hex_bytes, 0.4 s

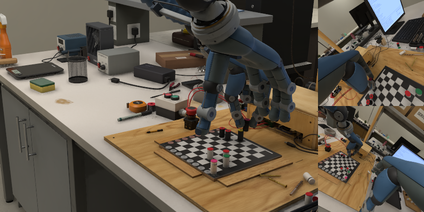R 167 367 960, 0 100 0, 83 0 55, 154, tips 26 -17 196, 37 167 199, 7 168 200, -22 168 194. L 254 500 1283, 0 100 -1, -99 0 -15, 2, tips 26 -54 198, 30 -90 200, 11 -72 101, -18 -68 90. Camera 583, 0 34 94, 100 0 0

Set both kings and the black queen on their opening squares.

7FB7FC7FE8008008000008008008008008008008008008008008008008027F5915800800800FFF800800800800800800800800800800800800
